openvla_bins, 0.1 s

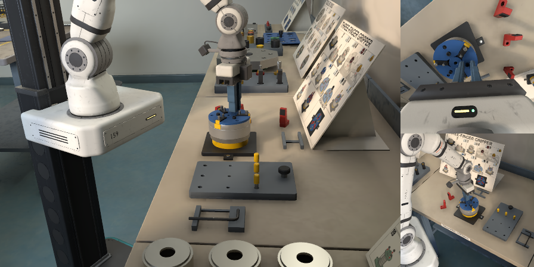R 92 -73 1100, 6 92 38, 49 -36 79, 14. Base. Camera 468, -5 -92 -39

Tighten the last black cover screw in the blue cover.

128 128 128 128 127 128 32 128 128 128
